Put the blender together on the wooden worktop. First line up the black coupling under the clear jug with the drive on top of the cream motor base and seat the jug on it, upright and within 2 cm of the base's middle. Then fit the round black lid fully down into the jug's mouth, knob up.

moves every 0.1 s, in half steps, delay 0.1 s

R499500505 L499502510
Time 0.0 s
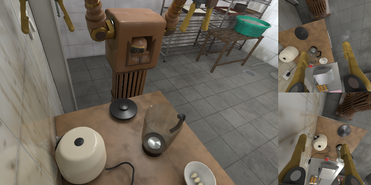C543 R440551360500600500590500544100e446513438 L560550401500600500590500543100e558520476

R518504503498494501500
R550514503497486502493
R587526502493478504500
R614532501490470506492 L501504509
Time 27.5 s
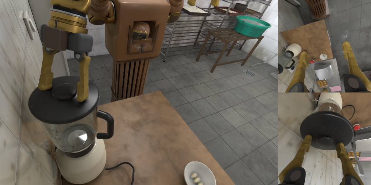C543 R465562310489591459596500474075e469510413 L560527400500600500590500543100e557498476

R495454540500500500506
R495438566
R494436585500500500512
R491450600
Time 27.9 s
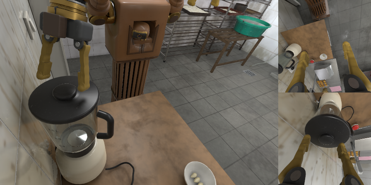C543 R464555317489591459597500474084e470502422 L560527400500600501590500543100e557498476

R491464603500500500509
R490476598
R492482588
R493486576
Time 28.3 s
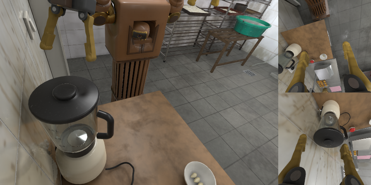C543 R463549333489590458596499474099e471493438 L560527400500600501590500543100e558498476

R494490561
R495492540
hold
hold
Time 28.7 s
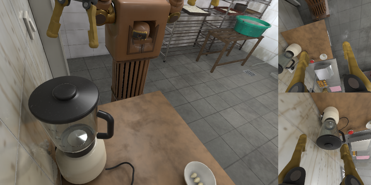C543 R462547342489590459597500474099e471490445 L560527401500600501590500543100e558498476

hold
hold
hold
hold
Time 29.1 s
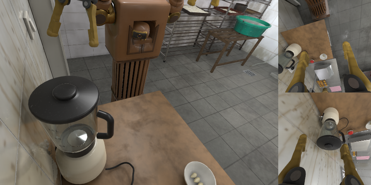C543 R462547342489591459596500474099e471490445 L560527400500600500590500543100e557498476

hold
hold
hold
hold
hold
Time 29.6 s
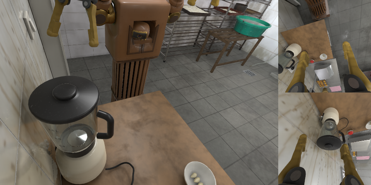C543 R462547342489591459596500474099e471490445 L560527400500600500590500543100e558498476

hold
hold
hold
hold
hold
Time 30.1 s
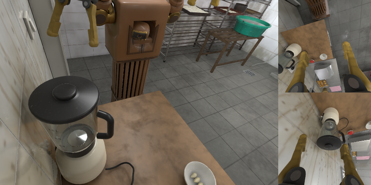C543 R462547342489591459596500474099e471490445 L560527400500600500590500543100e558498476

done
